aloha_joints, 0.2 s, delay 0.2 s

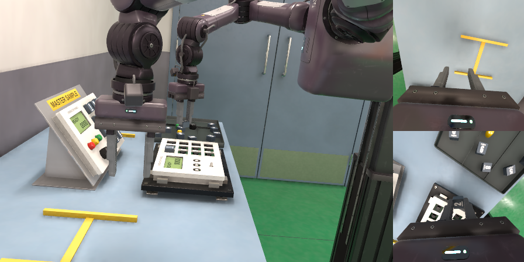R joints 99 36 -113 104 -71 3 20, 457 -147 111, 0 0 -100, -68 -73 1, 25. L joints 115 69 -125 103 -77 6 -133, 445 383 150, 0 0 -100, 97 26 0, 46. Torso joints 774. Base. Camera 263 893 378, 14 -95 -27, -98 -17 9
[2.015, 1.204, -2.187, 1.797, -1.341, 0.104, -2.320, 0.42, 1.730, 0.622, -1.971, 1.815, -1.244, 0.051, 0.356, 0.23, 0.774, 0.000, 0.000, 0.000]

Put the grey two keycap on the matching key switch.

[2.010, 1.203, -2.189, 1.797, -1.335, 0.101, -2.318, 0.42, 1.684, 0.339, -1.929, 1.649, -1.240, 0.084, 0.979, 0.00, 0.777, 0.000, 0.000, 0.000]
